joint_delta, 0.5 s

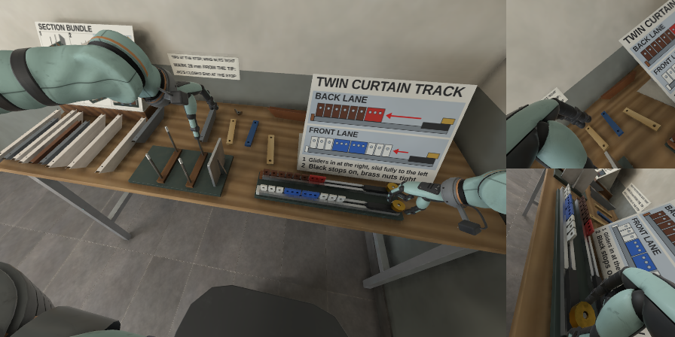R joints 47 84 -61 105 112 -40 -19, 457 -314 52, 0 0 -100, 63 77 0, 21, tips 13 17 105, 13 63 106, 5 37 58. L joints 82 87 -64 129 89 -68 89, 468 203 262, 7 -22 -97, -99 8 -9, 81, tips 13 10 103, 18 -87 105, 4 -89 105. Torso joints 269. Base. Head 12 46. Camera 122 16 551, 61 14 -78, 20 -98 -2

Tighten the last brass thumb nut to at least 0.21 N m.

R500500500500500500500479t490516500i511484498m500500499 Lt500500500i500498500m500499500 E501500
